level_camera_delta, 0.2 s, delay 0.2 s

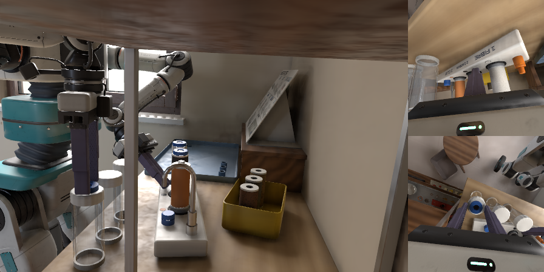R -204 213 531, 0 100 0, -10 0 100, 52. L -94 324 822, 68 61 -42, 52 0 85, 0. Base. Camera 381, 1 21 98, 100 -5 0

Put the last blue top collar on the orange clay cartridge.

R501505499500500500495 L500503501501500501500 B500500500
